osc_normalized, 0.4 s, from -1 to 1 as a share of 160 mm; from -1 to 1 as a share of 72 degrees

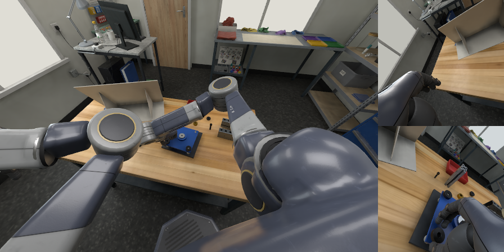R 493 -130 867, 0 0 -100, 59 -81 1, 33, tips 15 23 125, 23 71 125, 7 70 125, -10 40 63, -22 39 58. L 467 275 1120, 0 0 -100, -100 -1 0, 96, tips 15 12 123, 21 -106 124, 4 -106 125, -13 -107 122, -28 -104 102. Base. Head -30 50. Camera 101 -39 1439, 56 -32 -76, -50 -87 0

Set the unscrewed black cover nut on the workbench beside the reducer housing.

[-0.004, 0.000, -0.003, 0.004, -0.005, -0.470, 0.32, 0.000, 0.000, 0.000, 0.000, 0.000, 0.000, 0.000, 0.000, 0.000, 0.000, 0.000, 0.016, 0.000, 0.000, 0.000, 0.000, 0.000, 0.000, 0.000, 0.000, 0.000, -1.00, 0.000, 0.000, 0.000, 0.000, 0.000, 0.000, 0.000, 0.000, 0.000, 0.000, 0.000, 0.000, 0.000, 0.000, 0.000, 0.000, 0.000, 0.000, 0.000, 0.000]
